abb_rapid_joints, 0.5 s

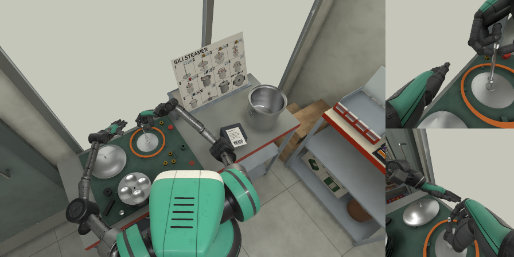R joints 63 22 -34 74 77 -71 11, 620 -39 155, -25 56 -79, 89 46 4, 0, tips 18 35 106, 19 54 108, 7 45 62, -10 42 56, -22 42 51. L joints 83 28 -74 65 82 -53 12, 671 67 87, -10 -24 -97, -91 42 -1, 28, tips 56 -104 74, 26 -140 101, 4 -154 102, -17 -145 98, -39 -120 89. Torso joints 229. Base. Camera -116 91 1252, 46 -28 -84, -52 -86 0
T_ROB_R: MoveAbsJ [62.9,22.5,-33.6,73.7,77.1,-71.0,10.9], vmax, fine, tool0;
T_ROB_R: g_MoveTo 0.0;
T_ROB_R: Set_thumb [17.7,35.2,106.0];
T_ROB_R: Set_index [18.9,54.0,108.3];
T_ROB_R: Set_middle [6.6,44.7,62.5];
T_ROB_R: Set_ring [-10.5,42.4,55.8];
T_ROB_R: Set_little [-22.0,41.8,51.0];
T_ROB_L: MoveAbsJ [83.3,27.9,-73.8,64.6,81.7,-53.1,12.3], vmax, fine, tool0;
T_ROB_L: g_MoveTo 27.8;
T_ROB_L: Set_thumb [55.6,-104.1,73.9];
T_ROB_L: Set_index [26.2,-140.1,101.1];
T_ROB_L: Set_middle [4.0,-153.6,102.1];
T_ROB_L: Set_ring [-17.4,-144.7,97.6];
T_ROB_L: Set_little [-39.2,-120.4,88.5];
Set_torso [229.4];
Set_base [0.0,0.0,0.0];

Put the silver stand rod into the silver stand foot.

T_ROB_R: MoveAbsJ [61.6,22.4,-32.5,73.1,78.7,-70.7,10.1], vmax, fine, tool0;
T_ROB_R: g_MoveTo 0.1;
T_ROB_R: Set_thumb [17.7,39.2,105.0];
T_ROB_R: Set_index [19.8,49.6,105.8];
T_ROB_R: Set_middle [6.6,44.7,62.4];
T_ROB_R: Set_ring [-10.7,42.6,55.5];
T_ROB_R: Set_little [-21.4,41.2,51.1];
T_ROB_L: g_MoveTo 28.3;
T_ROB_L: Set_thumb [55.7,-104.0,73.9];
T_ROB_L: Set_index [26.9,-142.7,97.3];
T_ROB_L: Set_middle [4.8,-153.0,101.6];
T_ROB_L: Set_ring [-17.8,-144.5,98.3];
T_ROB_L: Set_little [-39.7,-122.6,85.1];
